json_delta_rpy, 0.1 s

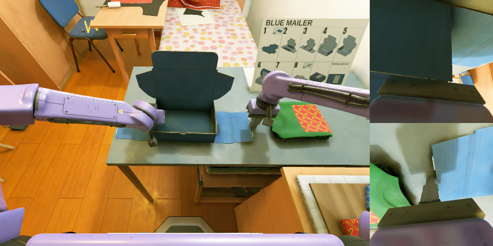R 506 -276 15, 0 0 -100, 4 100 0, 0. L 536 117 26, 61 -3 -79, 4 100 0, 7. Base. Head 0 55. Camera 119 0 573, 58 0 -82, 0 -100 0

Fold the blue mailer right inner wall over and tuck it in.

{"right": {"position": {"x": -0.3, "y": 4.4, "z": -1.2}, "rotation": {"roll": 2.0, "pitch": -0.1, "yaw": 0.0}}, "left": {"grip": 0.00}}
